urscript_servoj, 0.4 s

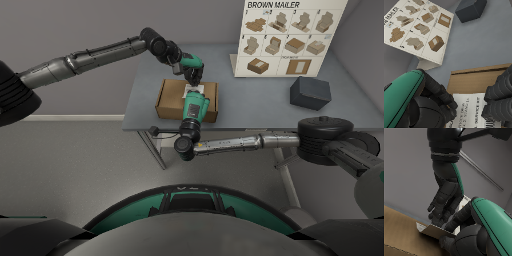R joints 52 22 -99 108 -41 -104 106, 457 -4 103, 79 -8 -61, 58 -21 79, 0, tips 16 42 124, 18 52 125, 7 45 63, -10 43 56, -22 42 51. L joints 75 34 -83 90 79 -45 -7, 526 -9 111, 4 -7 -100, -49 87 -9, 0, tips 15 -42 124, 22 -52 126, 4 -50 125, -12 -51 122, -28 -53 109. Torso joints 325. Base. Head 0 57. Camera 91 0 514, 50 0 -87, 0 -100 0
servoj([0.9087, 0.3806, -1.7313, 1.8837, -0.7212, -1.8090, 1.8497]) # right
rq_move(255) # right
set_thumb([0.016, 0.042, 0.124]) # right
set_index([0.018, 0.052, 0.125]) # right
set_middle([0.007, 0.045, 0.063]) # right
set_ring([-0.010, 0.043, 0.056]) # right
set_little([-0.022, 0.042, 0.051]) # right
servoj([1.3086, 0.5875, -1.4479, 1.5724, 1.3873, -0.7888, -0.1168]) # left
rq_move(255) # left
set_thumb([0.015, -0.042, 0.124]) # left
set_index([0.022, -0.052, 0.126]) # left
set_middle([0.004, -0.050, 0.125]) # left
set_ring([-0.012, -0.051, 0.122]) # left
set_little([-0.028, -0.053, 0.109]) # left
set_torso([0.325])
set_base([0.000, 0.000, 0.0000])
set_head([0.0013, 0.9986])

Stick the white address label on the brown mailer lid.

set_thumb([0.020, 0.054, 0.119]) # right
set_index([0.019, 0.039, 0.120]) # right
set_little([-0.021, 0.041, 0.051]) # right
servoj([1.2993, 0.5850, -1.4503, 1.5657, 1.3838, -0.7795, -0.1245]) # left
set_thumb([0.015, -0.045, 0.123]) # left
set_index([0.021, -0.048, 0.124]) # left
set_middle([0.004, -0.049, 0.124]) # left
set_little([-0.027, -0.054, 0.110]) # left
set_base([0.000, 0.000, -0.0001])
